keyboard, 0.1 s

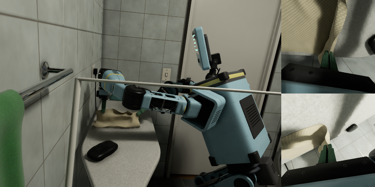R 22 413 1101, -71 52 -47, 35 -33 -88, 3. L -180 406 1087, 0 98 -21, 2 -21 -98, 2. Camera 1374, 2 25 97, 100 -9 0

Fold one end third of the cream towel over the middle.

R> r1 s2 L> r1 s2 k1
